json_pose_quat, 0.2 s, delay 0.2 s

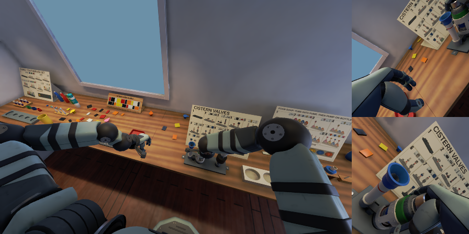R 520 -27 121, 0 0 -100, 100 -9 0, 69, tips 13 -2 104, 18 80 105, 4 79 105, -11 78 102. L 419 274 193, 0 0 -100, -100 8 0, 28, tips 13 -19 105, 20 -59 105, 5 -60 105, -8 -34 55. Base. Head 16 44. Camera 133 25 752, 69 20 -70, 28 -96 0
{"right": {"position": [0.520, -0.027, 0.121], "rotation": [0.001, -0.739, -0.674, 0.002], "gripper": 0.069, "thumb": [0.013, -0.002, 0.104], "index": [0.018, 0.080, 0.105], "middle": [0.004, 0.079, 0.105], "ring": [-0.011, 0.078, 0.102]}, "left": {"position": [0.419, 0.274, 0.193], "rotation": [0.001, -0.677, 0.736, 0.001], "gripper": 0.028, "thumb": [0.013, -0.019, 0.105], "index": [0.020, -0.059, 0.105], "middle": [0.005, -0.060, 0.105], "ring": [-0.008, -0.034, 0.055]}, "base": [0.000, 0.000, 0.000], "head": [0.280, 0.767]}

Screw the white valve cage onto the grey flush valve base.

{"right": {"position": [0.520, -0.028, 0.121], "rotation": [0.001, -0.400, -0.917, 0.002], "gripper": 0.062, "thumb": [0.013, 0.004, 0.104], "index": [0.018, 0.077, 0.105], "middle": [0.004, 0.076, 0.105], "ring": [-0.011, 0.076, 0.102]}, "left": {"position": [0.419, 0.275, 0.193], "thumb": [0.012, -0.019, 0.105]}}
